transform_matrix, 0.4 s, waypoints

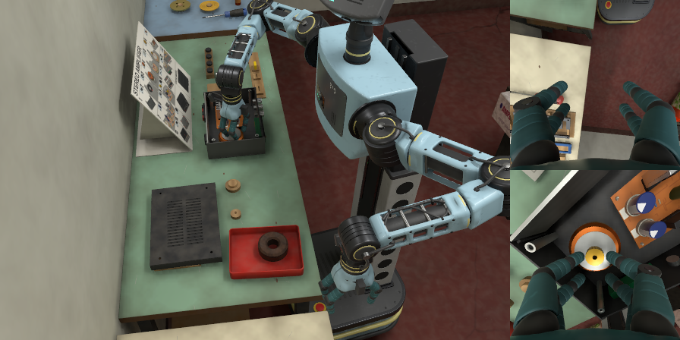R 332 -248 892, 0 0 -100, -72 -69 0, 29, tips 18 -22 131, 19 23 131, -19 23 131, -19 -23 131. L 246 480 1001, 0 0 -100, -100 2 0, 76, tips 19 46 131, 19 -46 131, -19 -46 131, -19 46 132. Base. Camera 561 986 2030, -16 -67 -73, -96 27 -4
right matrix: 0.695 -0.719 0.000 0.332 -0.719 -0.695 -0.003 -0.248 0.002 0.002 -1.000 0.892; gripper: 0.029; thumb: 0.018 -0.022 0.131; index: 0.019 0.023 0.131; middle: -0.019 0.023 0.131; ring: -0.019 -0.023 0.131
left matrix: -0.024 -1.000 -0.001 0.246 -1.000 0.024 0.003 0.480 -0.003 0.001 -1.000 1.001; gripper: 0.076; thumb: 0.019 0.046 0.131; index: 0.019 -0.046 0.131; middle: -0.019 -0.046 0.131; ring: -0.019 0.046 0.132
base: 0.000 0.000 0.000

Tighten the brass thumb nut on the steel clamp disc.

right matrix: 0.671 -0.742 -0.002 0.333 -0.742 -0.671 -0.004 -0.248 0.002 0.004 -1.000 0.890; gripper: 0.019; thumb: 0.018 -0.020 0.131; index: 0.019 0.018 0.131; middle: -0.019 0.018 0.131; ring: -0.019 -0.018 0.131
left matrix: -0.032 -0.999 -0.001 0.247 -0.999 0.032 -0.001 0.480 0.001 0.001 -1.000 1.000; gripper: 0.075; thumb: 0.019 0.046 0.130; middle: -0.019 -0.047 0.131
